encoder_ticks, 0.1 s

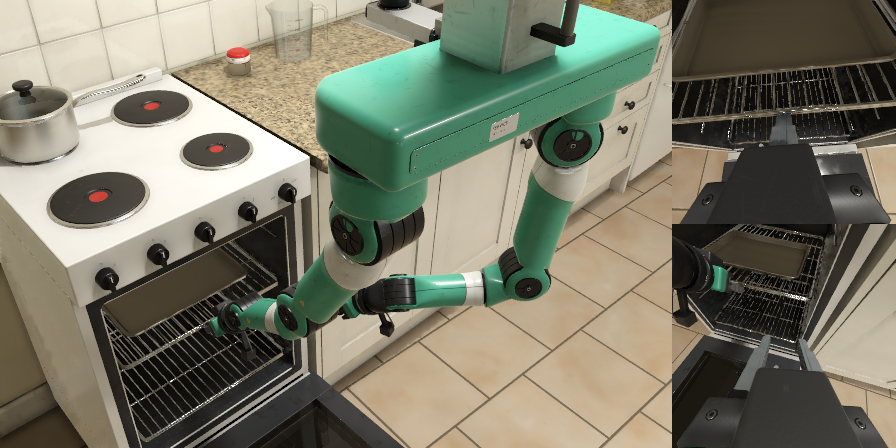R joints -51 -3 88 -41 -44 54, 341 45 625, 77 22 -59, 28 -96 0, 40. L joints 4 24 36 -3 -15 3, 507 238 547, 70 6 -71, 8 -100 -1, 0. Torso joints 214. Base. Camera -531 674 1643, 64 -49 -59, -61 -79 0
1473,2011,3047,1581,1547,2665,40,2093,2321,2460,2017,1872,2078,0,214,0,0,2048

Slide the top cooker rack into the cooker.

1475,2014,3044,1582,1549,2664,40,2093,2280,2539,2013,1846,2079,0,214,0,0,2048
